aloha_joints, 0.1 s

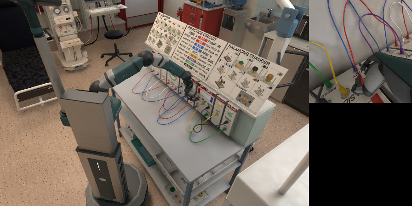R joints 57 57 72 31 -120, 410 -596 993, -12 -76 -64, 48 52 -70, 15, tips 17 26 106, 18 68 108, 7 44 74. Torso joints 772. Base. Camera -848 -529 1978, 75 15 -64, 20 -98 0
[0.986, 1.002, 1.252, 0.533, -2.097, 0.16, 0.017, 0.026, 0.106, 0.018, 0.068, 0.108, 0.007, 0.044, 0.074, 0.772, 0.000, 0.000, 0.000]

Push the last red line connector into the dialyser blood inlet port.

[0.994, 0.869, 1.461, 0.456, -2.096, 0.16, 0.017, 0.026, 0.107, 0.018, 0.068, 0.108, 0.007, 0.044, 0.074, 0.772, 0.000, 0.000, 0.001]
